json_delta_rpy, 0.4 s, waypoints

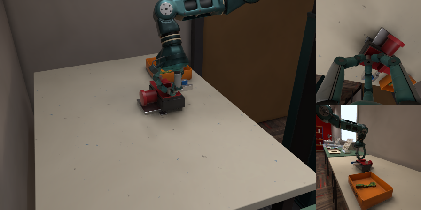R 504 -9 84, 1 -17 -99, 9 -98 17, 18, tips 0 -17 151, 14 8 151, -15 9 151. Base. Camera 782 850 535, -23 -84 -49, -96 28 -3

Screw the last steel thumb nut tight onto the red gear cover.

{"arm": {"position": {"x": -0.6, "y": -0.8, "z": 0.9}, "rotation": {"roll": -0.2, "pitch": -0.5, "yaw": -50.9}, "grip": 0.13, "thumb": {"thumb_x": 0.0, "thumb_y": 27.4, "thumb_z": -16.9}, "index": {"index_x": -33.6, "index_y": -19.1, "index_z": -27.5}, "middle": {"middle_x": 33.6, "middle_y": -19.5, "middle_z": -27.5}}, "base": {"forward": 0.2, "left": 0.0, "turn_left": 0.0}}
